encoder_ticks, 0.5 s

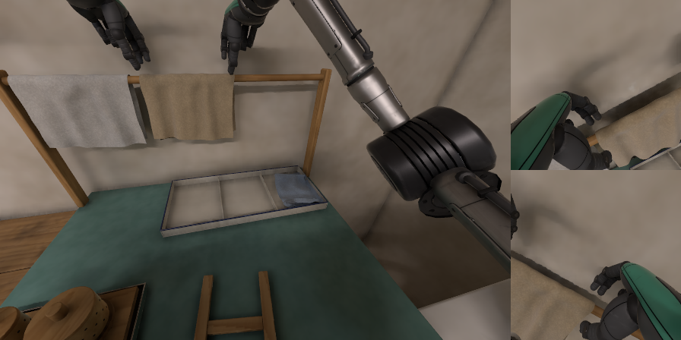R joints 102 9 -44 67 40 -81 36, 665 4 402, 37 22 -90, 91 13 40, 48, tips 15 15 124, 23 78 125, 6 78 125, -10 40 66, -22 39 59. L joints 125 36 -80 65 80 -80 40, 650 205 404, 18 -19 -96, -98 -13 -16, 48, tips 15 -15 124, 24 -79 125, 6 -78 125, -10 -40 66, -22 -40 59. Torso joints 240. Base. Head -6 26. Camera 150 -9 422, 83 -9 -55, -10 -100 1
3205,2145,1550,2816,2509,1131,2455,48,15,15,124,23,78,125,6,78,125,-10,40,66,-22,39,59,3471,2461,1137,2787,2961,1143,2504,48,15,-15,124,24,-79,125,6,-78,125,-10,-40,66,-22,-40,59,240,0,0,2048,1984,2341

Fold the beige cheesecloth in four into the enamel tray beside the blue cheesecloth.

3189,2129,1529,2766,2499,1191,2448,48,15,15,124,23,78,125,6,78,125,-10,40,66,-22,39,59,3452,2453,1100,2769,2965,1197,2500,48,15,-15,124,24,-79,125,6,-79,126,-10,-40,66,-22,-40,59,243,0,0,2048,1984,2342
